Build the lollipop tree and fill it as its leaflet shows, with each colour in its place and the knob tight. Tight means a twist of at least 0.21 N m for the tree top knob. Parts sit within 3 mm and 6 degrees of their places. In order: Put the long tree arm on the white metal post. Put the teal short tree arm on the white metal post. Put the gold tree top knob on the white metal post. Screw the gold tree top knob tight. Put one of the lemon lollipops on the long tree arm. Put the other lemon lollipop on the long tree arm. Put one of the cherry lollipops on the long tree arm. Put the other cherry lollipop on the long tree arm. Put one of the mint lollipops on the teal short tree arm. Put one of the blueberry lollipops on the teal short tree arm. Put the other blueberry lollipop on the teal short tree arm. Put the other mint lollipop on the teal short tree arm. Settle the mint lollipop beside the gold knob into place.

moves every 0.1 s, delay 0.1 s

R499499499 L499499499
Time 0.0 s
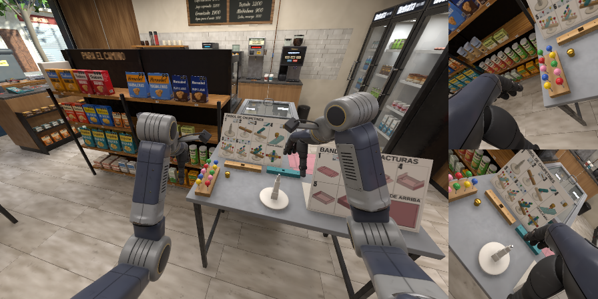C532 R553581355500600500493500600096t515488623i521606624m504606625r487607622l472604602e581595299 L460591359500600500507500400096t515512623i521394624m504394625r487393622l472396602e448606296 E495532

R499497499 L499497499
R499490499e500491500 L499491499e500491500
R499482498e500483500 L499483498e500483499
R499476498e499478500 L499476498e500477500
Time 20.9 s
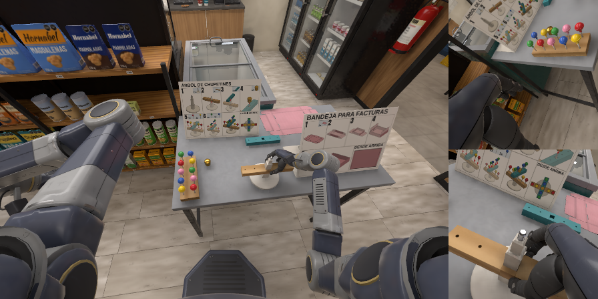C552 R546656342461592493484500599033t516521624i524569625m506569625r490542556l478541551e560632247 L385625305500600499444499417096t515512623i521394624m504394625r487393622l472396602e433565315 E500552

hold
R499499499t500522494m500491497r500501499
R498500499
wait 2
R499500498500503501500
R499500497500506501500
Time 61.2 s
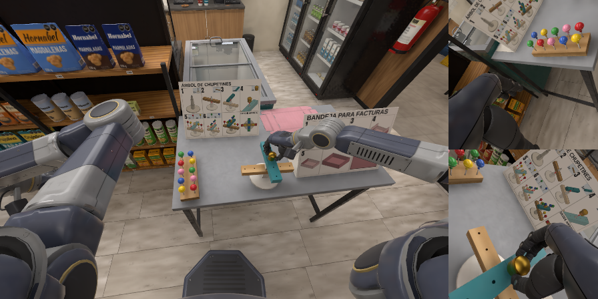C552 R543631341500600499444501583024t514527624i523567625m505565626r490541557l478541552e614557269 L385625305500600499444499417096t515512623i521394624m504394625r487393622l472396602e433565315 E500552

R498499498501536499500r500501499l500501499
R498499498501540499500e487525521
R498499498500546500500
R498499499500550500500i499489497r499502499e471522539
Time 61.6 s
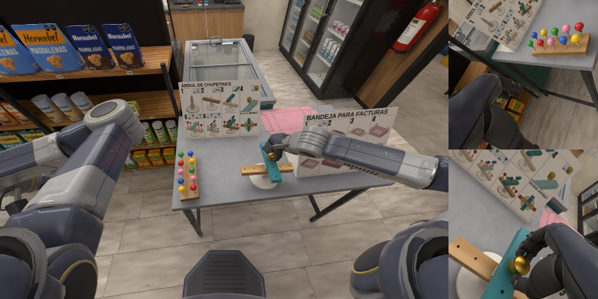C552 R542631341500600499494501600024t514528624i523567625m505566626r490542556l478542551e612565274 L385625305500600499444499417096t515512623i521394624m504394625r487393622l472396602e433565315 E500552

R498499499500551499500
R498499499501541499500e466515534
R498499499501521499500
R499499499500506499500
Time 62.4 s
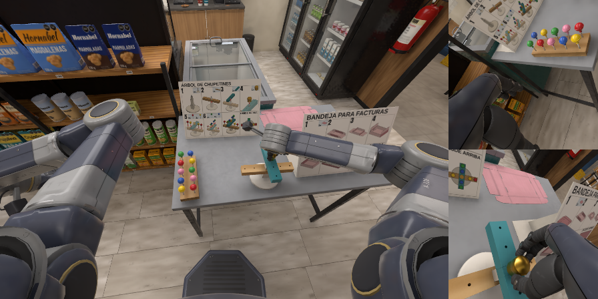C552 R542631341499600500564500577024t514527624i524567625m505565626r490543556l478542551e598574291 L385624305500600499444499417096t515512623i521394624m504394625r487393622l472396602e433565315 E500552

R499499499500486500500t500499500i500501500m500501500
R499499499500468500500t500498500i500503500m500503500e524489477
R500500499500454500500t500497500i500504500m500503500e532481466
R501500498500448500500t500495500i500505500m500506499r500499502l500499501
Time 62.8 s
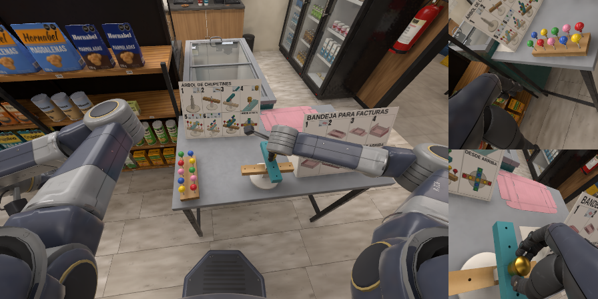C552 R542631341500600499536501593029t514525624i524569625m505569626r490543556l478542551e607570282 L385625305500600499444499417096t515512623i521394624m504394625r487393622l472396602e434565315 E500552

R501499498500451500500t501495500i500503500m501505499r500498504l500499502e525476466
R501499498500458500500t501497500r501496505l501498506
R501499499500463501500m501501500r500499506l501499503e507466489 Le501501500
R501499500500466501500r500500504l501498504
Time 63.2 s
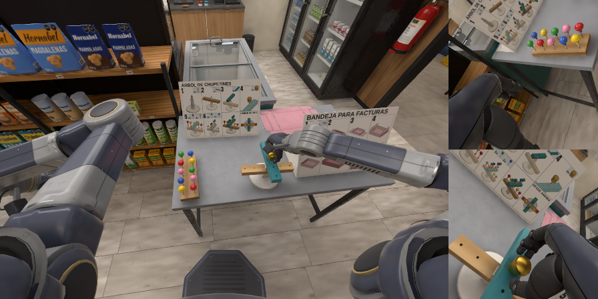C552 R542631340501600499475501597038t514520624i524573625m506574625r490541559l478541553e613562273 L385624305500600499444499417096t515512623i521394624m504394625r487393622l472396602e433565315 E500552

R502499501501470501500r500501503l501498503
R501499500501472501500r500500502
R501499500500472500500r500500502l500500502e500512500 Le501500500
R501499500500469500500r500500502
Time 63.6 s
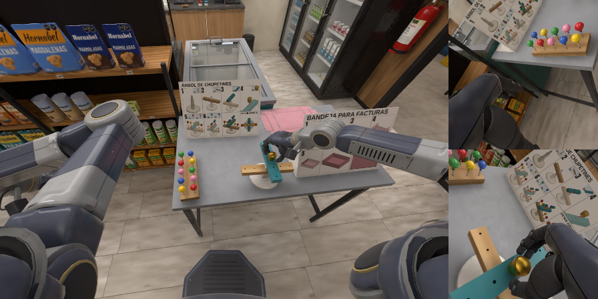C552 R543631340500600499434501575038t514520624i524573625m506574625r490541564l479538558e614554270 L385625305500600499444499417096t515512623i521394624m504394625r487393622l472396602e434565315 E500552

R500500499500464500500
R499500499500460501500e491529514
R499500499500455500500
R500499499500451500500e477511534
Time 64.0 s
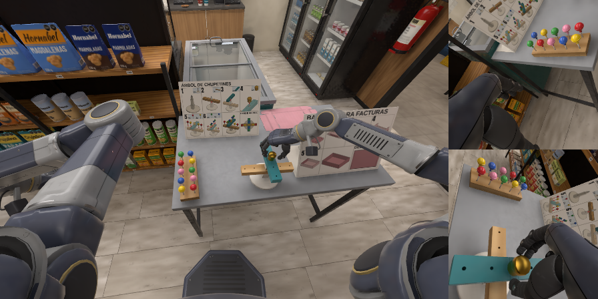C552 R543631341500600499403500524038t514520624i524573625m506574625r490541566l479539559e610568277 L385624305500600499444499417096t515512623i521394624m504394625r487393622l472396602e433565315 E500552

R499499499500449500500
R499499500501448500500e465500542
R499500500500447499500
R500499500500448499500e458493538
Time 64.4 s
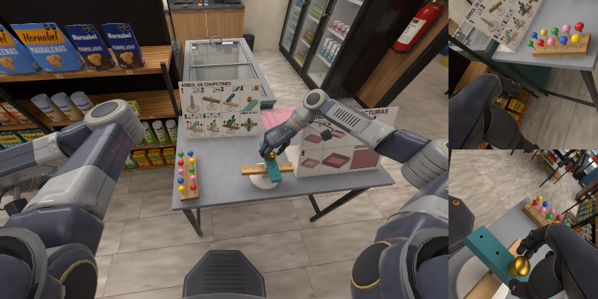C552 R542631341499600500409499459038t514520624i524573625m506574625r490541566l479539559e601569289 L385625305500600499444499417096t515512623i521394624m504394625r487393622l472396602e433565315 E500552

R500499499501448499500
R500499499501451499500e461490528
R500500499500470499500
R501499500500489499500
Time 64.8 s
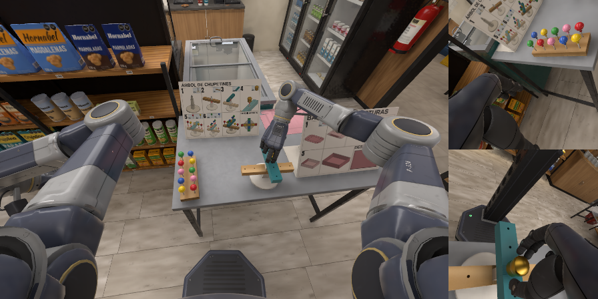C552 R542631341499600500463500407038t514520624i524573625m506574625r490541566l479539559e585566302 L385625305500600499444499417096t515512623i521394624m504394625r487393622l472396602e434565315 E500552

R502500499
hold
hold
hold
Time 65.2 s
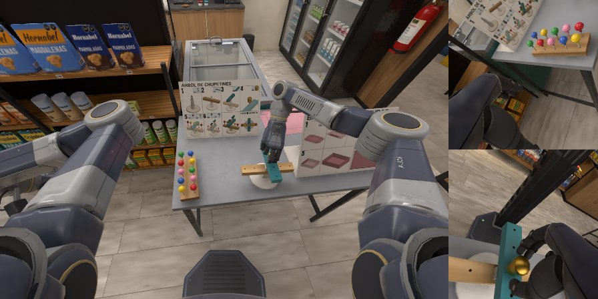C552 R542631341500600500473500404038t514520624i524573625m506574625r490541566l479539559e583565304 L385625305500600499444499417096t515512623i521394624m504394625r487393622l472396602e433565315 E500552

R500499499500502500500t501505500i500495500m500495500
R500499499500504500500
R501500499501507500500i500495500m500495500
R501500499501512500500t500503500m500495500
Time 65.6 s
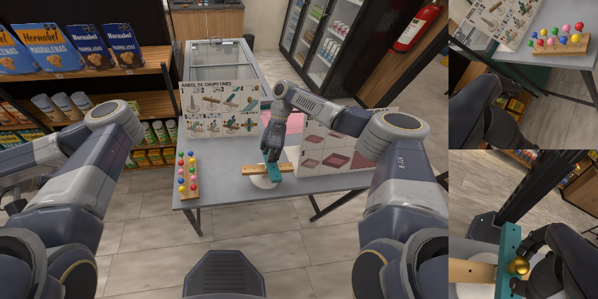C552 R543631341500600500470500405031t515523624i524570625m506570625r490541566l479539559e583566303 L385625305500600499444499417096t515512623i521394624m504394625r487393622l472396602e434565315 E500552

R501500499500527500500t500503500i499500500m500495500e517504489
R501500499500542500500t500503500m500499500
R502500499500549500500i500497499m500497498e536507471 L501499499
R502499498500551500500t501510497i500492498m500493497r500500498l500501499
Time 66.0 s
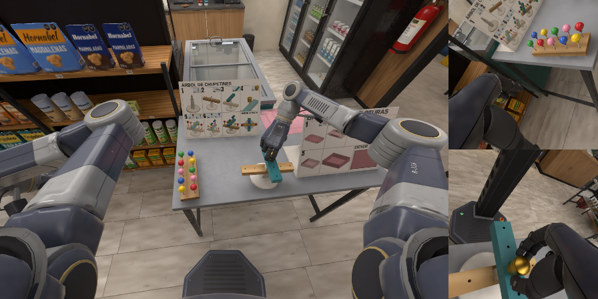C552 R543631341501600500436500423028t515526624i523569626m506568626r490541566l479539559e591567298 L385625305500600499444499417096t515512623i521394624m504394625r487393622l472396602e434565315 E500552

R501499498500551500500t502518495i499488497m499489496r500500497l501500497e536504462
R501499498501551501500t503520494i498489497m499488496l501501497
R501498499501552501500i498489497r500500497e529493462
R500498499500551500500r500500497l501501498
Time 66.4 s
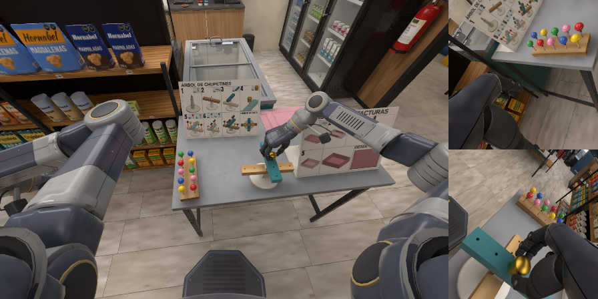C552 R543631341501600500401501489024t514528624i524567625m506566625r490541563l479539557e606569282 L385624305500600499444499417096t515512623i521394624m504394625r487393622l472396602e433565315 E500552

R500498499501545500500l500500498e516478476
R500498499501538501500r500500497l500500498e508466487 Le501500500
R500498499501534501500
R500498499501530500500r500501497l500501498
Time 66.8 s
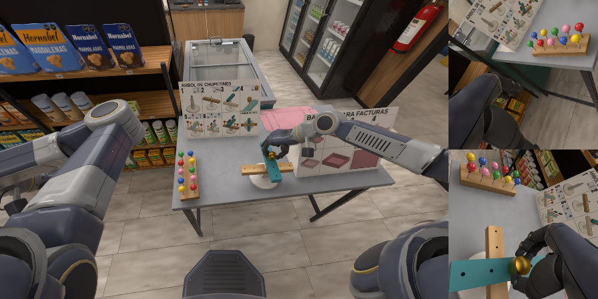C552 R543631341501600499416501553024t515528624i524567625m506566625r490541560l479540554e613559272 L385624305500600499444499417096t515512623i521394624m504394625r487393622l472396602e433565315 E500552

R500498499500526500500e492467507
R499499498500525501500e496488504
R499499498500525501500r499501498l500501498e503516499
R499499498500531500500e507549497
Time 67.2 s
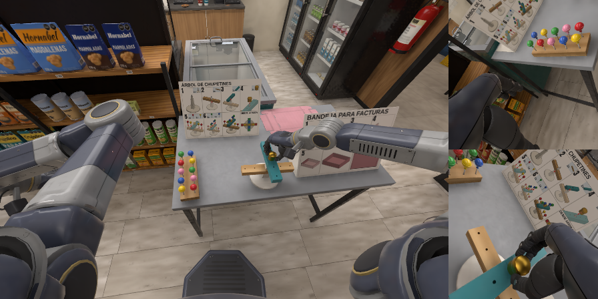C552 R543631341500600499444501583024t515528624i524567625m506566625r490541558l479541552e612546273 L385624305500600499444499417096t515512623i521394624m504394625r487393622l472396602e434565315 E500552

R499498498500539500500
R500498499501545500500
R499499499501549499500
R499499499500551499500e470526539
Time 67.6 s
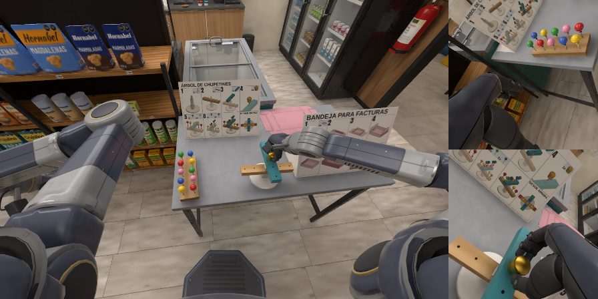C552 R542631341499600499495501600024t514528624i524567625m506566625r490542556l478542551e611564275 L385625305500600499444499417096t515512623i521394624m504394625r487393622l472396602e433565315 E500552

R499499499500551500500e464516542
R499499499500540499500e469507534
R499499499500520499500
hold
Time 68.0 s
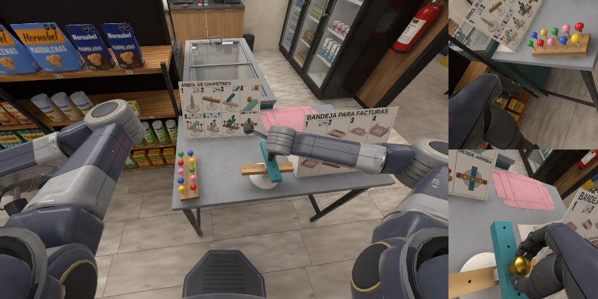C552 R542631341500600500563500578024t513527624i524566625m505566625r490542556l478542551e598571291 L385624305500600499444499417096t515512623i521394624m504394625r487393622l472396602e434565315 E500552

hold
hold
R500499499499498500500t502510498i499495499m500495498
R500498499499493500500t499500500i500499500m500500501
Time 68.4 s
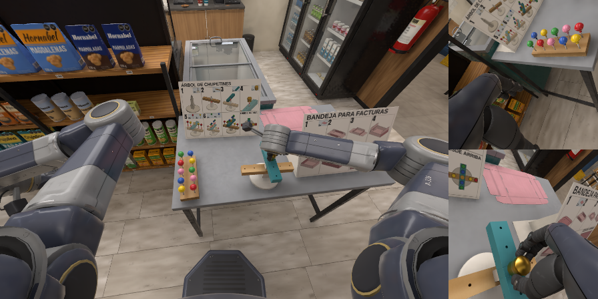C552 R542631341499600500564500577024t514527624i524566625m505566625r490542556l478542551e598572291 L385624305500600499444499417096t515512623i521394624m504394625r487393622l472396602e433565315 E500552

R500499499500476500500t500499500i500502500m500502500e517489484
R500499498500458500500t500498500i500503500m500503500
R501499497500450500500t500497500i500504500m500503499e532479462
R502500497500449500500t500495500i500504500m500505500r500499502l500499501
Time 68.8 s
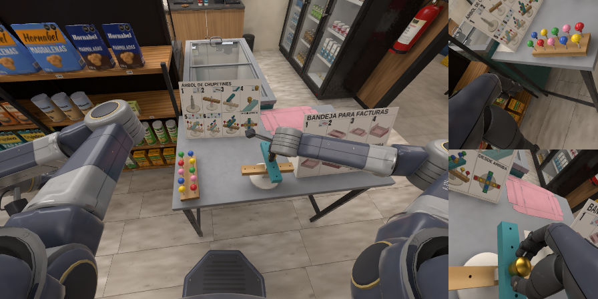C552 R542631341500600499534501594029t514525624i524568625m505569626r490542556l478542551e605568284 L385625305500600499444499417096t515512623i521394624m504394625r487393622l472396602e434565315 E500552

R501500498500455500500t501496500i500503500m501504500r501497503l501497503e518476473
R501500499500462501500r500499506l501498505e508467486 Le500499500
R501500499500466501500i500501500r500500504
R501499500500470501500r500500503l500500502e498474499
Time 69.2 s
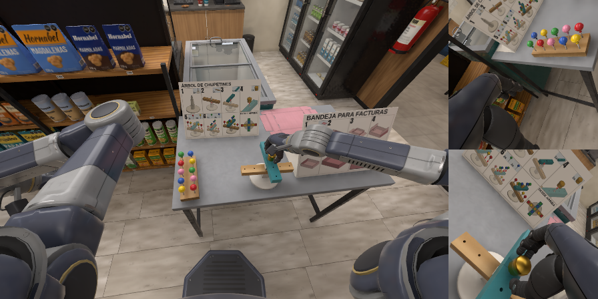C552 R542631340501600499467501594037t514521624i524573625m506573626r490540559l479539554e613556273 L385625305500600499444499417096t515512623i521394624m504394625r487393622l472396602e433565315 E500552

R501499500500474501500r500500502l500500503
R501499500501475500500r500500502e501506499
R501499500501474500500r500500502l500500503
R500500499500469500500r500500502
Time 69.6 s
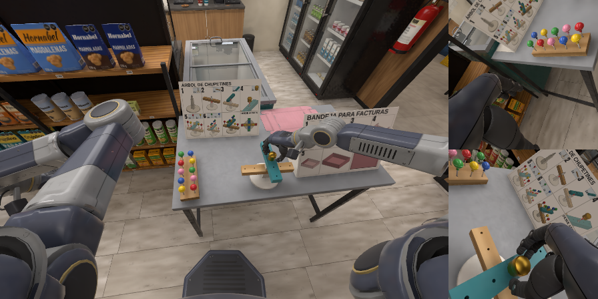C552 R543631341501600500432501573038t515520624i524573625m506573626r490540563l478539558e613550272 L385624305500600499444499417096t515512623i521394624m504394625r487393622l472396602e434565315 E500552

R500500499500464501500r500500502e496537508
R500500499500459501500l501500501
R499500499500454500500e482522527
R499500499500450499500
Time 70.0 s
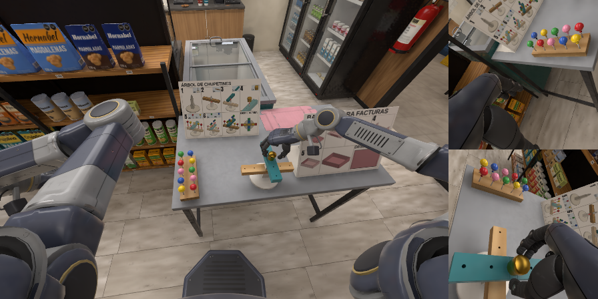C552 R543631341500600500404500529038t515520624i524573625m506573626r490540565l478539559e612565274 L385624305500600499444499417096t515512623i521394624m504394625r487393622l472396602e433565315 E500552

R499499500500448499500e468504542
R499500500500448500500
R499499500500448500500e460496540
R500500499500448499500
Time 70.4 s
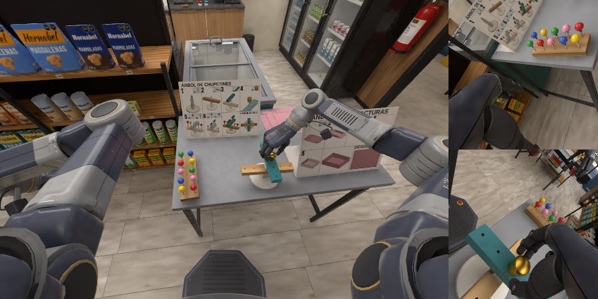C552 R542631341499600500411500455038t515520624i524573625m506573626r490540566l479539560e600569290 L385625305500600499444499417096t515512623i521394624m504394625r487393622l472396602e433565315 E500552

R500499499501448498500e458491532
R500499499501454499500
R500498500500474499500
R501499500500492499500
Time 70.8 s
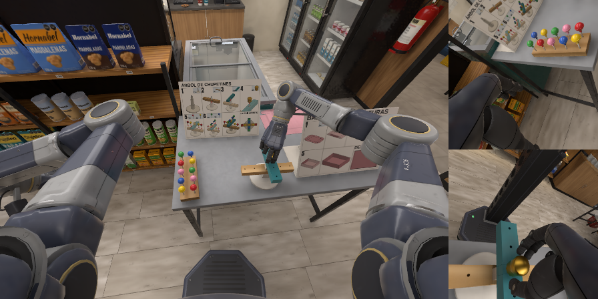C552 R542631341499600500465500406038t515520624i524573625m506573626r490540566l479539560e585566303 L385625305500600499444499417096t515512623i521394624m504394625r487393622l472396602e434565315 E500552

hold
hold
hold
hold
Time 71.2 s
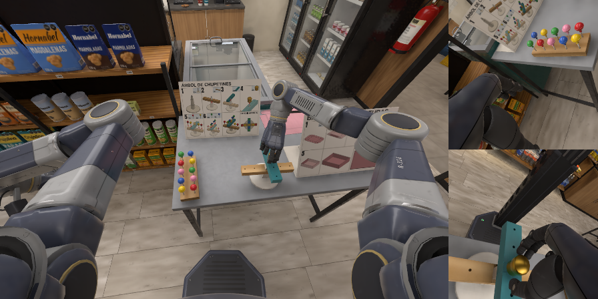C552 R542631341500600500472500404038t515520624i524573625m506573626r490540566l479539560e583566304 L385625305500600499444499417096t515512623i521394624m504394625r487393622l472396602e433565315 E500552

hold
Re498506501
Re498512500
R501500498t500505500i500495500m500494499
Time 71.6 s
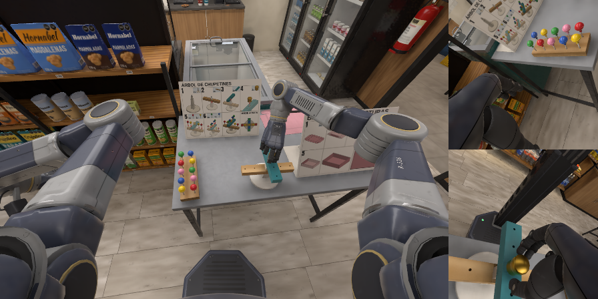C552 R542631341500600500472500404038t515520624i524573625m506573626r490540566l479539560e583566304 L385624305500600499444499417096t515512623i521394624m504394625r487393622l472396602e434565315 E500552

R501500498500502499500
R501500498500504499500t500505500i500495500m500494500
R500499498500507500500t500504500m500500501
R501499498501517500500t500504500i500501500m500501500
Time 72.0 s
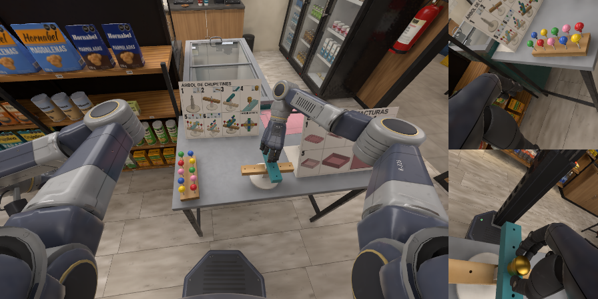C552 R543631341501600500468500405028t515525624i524568625m506568626r490540566l479539560e583569303 L385625305500600499444499417096t515512623i521394624m504394625r487393622l472396602e434565315 E500552

R501500499501534500500t501503499i500498499m500497498e524506483
R501500498500546501500t502511497i499493498m500493497r500500498l500500498
R501500497500550501500t503518495i498489498m500490497r500500497l500500497
R501499498500551500500t503520494i498489497m500490497l501500497
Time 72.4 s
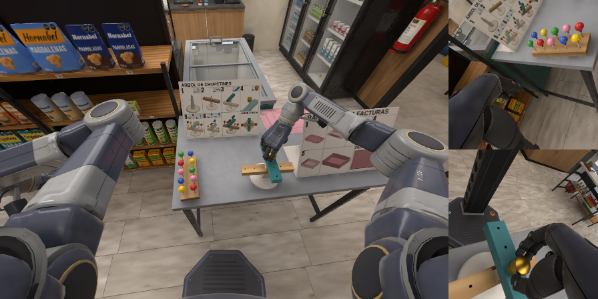C552 R543631341501600500424500435025t514527624i524567625m506567625r490540565l479539559e593572296 L385625305500600499444499417096t515512623i521394624m504394625r487393622l472396602e434565314 E500552

R501499498500552500500t504520494r500500497l501500497e533510460
R501499498501552501500m499490497r500500497
R501499498501551501500l500500498e526500461
R501499498500548500500i499489497r500500497l500500498
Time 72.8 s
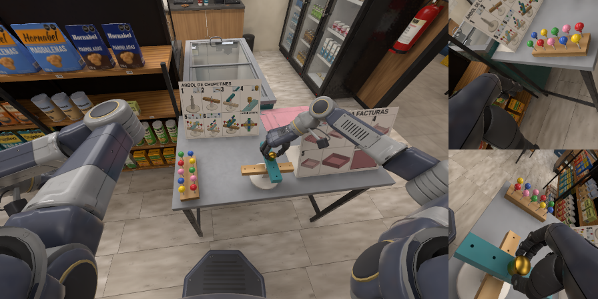C552 R543631341501600500400501507024t514528624i524567625m506566625r490540561l479539555e607577279 L385625305500600499444499417096t515512623i521394624m504394625r487393622l472396602e433565315 E500552

R500499498500544500500
R500499498501541500500r500501497l500501498e512481484
R500500498501537500500e508471494
R500500497500534500500
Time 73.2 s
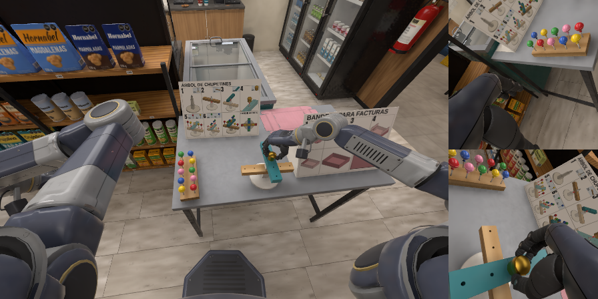C552 R543631341501600499425501566024t514528624i524567625m506566625r490540558l479540553e614571268 L385625305500600499444499417096t515512623i521394624m504394625r487393622l472396602e433565315 E500552

R499500497500533500500r500501499l500501499
R499500497500535500500
R499500498500537500500
R499500498501540500500r499501499l500501499
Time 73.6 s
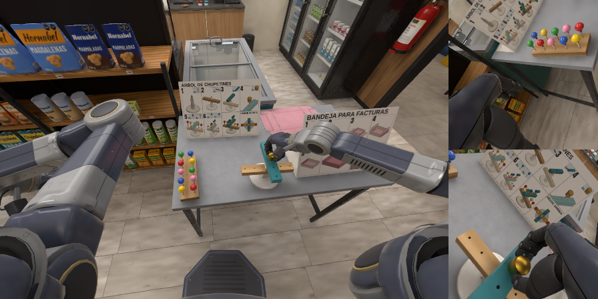C552 R543631340500600499467501594024t514528624i524567625m506567625r490541557l478541552e614566268 L385625305500600499444499417096t515512623i521394624m504394625r487393622l472396602e433565315 E500552

R499500499501545499500e480524528
R499500499500549499500
R499500499500551499500e465519542
R499500500500546499500
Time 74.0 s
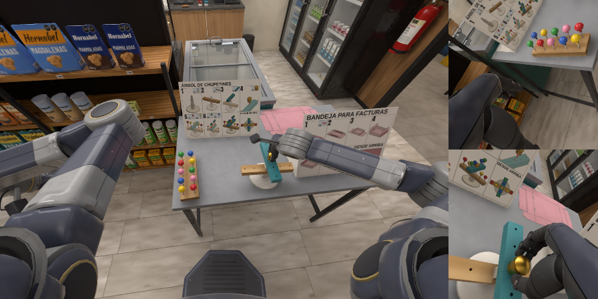C552 R542631341499600500534501594024t514528624i524567625m506566625r490542556l478542551e607577279 L385625305500600499444499417096t515512623i521394624m504394625r487393622l472396602e433565315 E500552

R499499499500528499500
hold
R500500499
R500500499500500499500
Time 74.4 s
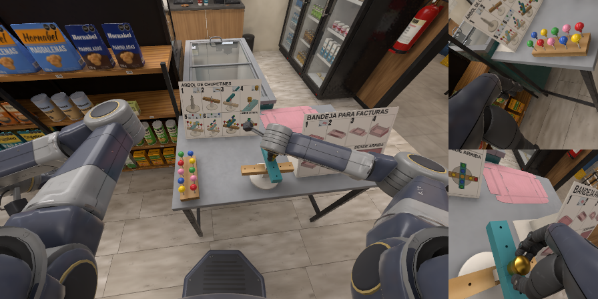C552 R542631340499600500564501577024t514528624i524567625m506566625r490542556l478542551e598581288 L385625305500600499444499417096t515512623i521394624m504394625r487393622l472396602e434565315 E500552

Rt503514496i498492498m500493497r500501500
R500499499500498499500t501504499i499498499m500498499r500501500
R500499499500491500500t500499500i500501500m500501500r500499500
R500500499500473500500t500498500i500502500m500502500r500499500e522489481
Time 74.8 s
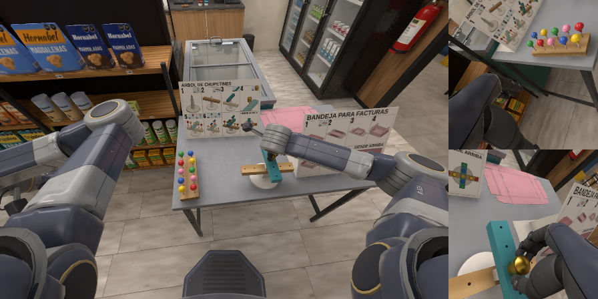C552 R543631341500600500562500579025t514527624i524568625m505567625r490543556l478542551e598581288 L385625305500600499444499417096t515512623i521394624m504394625r487393622l472396602e434565315 E500552

R500500499500457500500t500497500i500503500m500503500
R501499498500450500500t500496500i500504500m500505500e533480462
R502499498500449501500t500496500r500498503l500499501
R501499499500454501500i500502500m501503500r500499506l501498505e521469474
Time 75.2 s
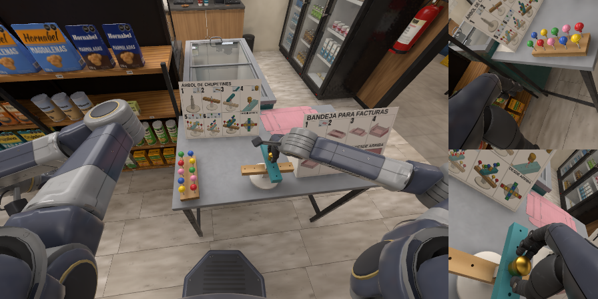C552 R542631340501600499503501600033t514523624i524571625m505571625r490542556l478542551e609575277 L385625305500600499444499417096t515512623i521394624m504394625r487393622l472396602e433565315 E500552

R501499499501460501500r500499505l500498504e511465487
R501499500501464501500t501499501l501499506
R501498500500467501500r500500502
R501498501500468500500r500500502l501499504
